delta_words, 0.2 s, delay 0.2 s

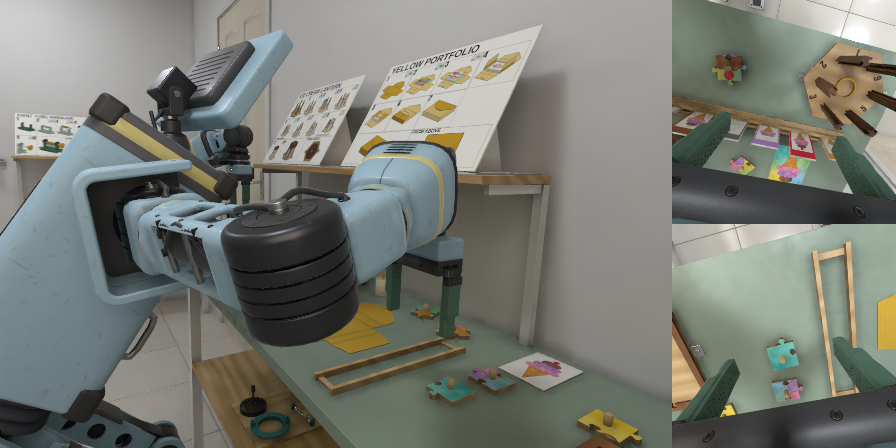R 127 218 572, 0 100 0, -53 0 85, 102. L -300 137 1273, 0 100 0, -53 0 85, 110. Base. Camera 355, 0 15 99, 100 -3 0

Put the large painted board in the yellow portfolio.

R right 0 L right 7 down 9 away 11 tipaway 1 tipright 2 B500500500
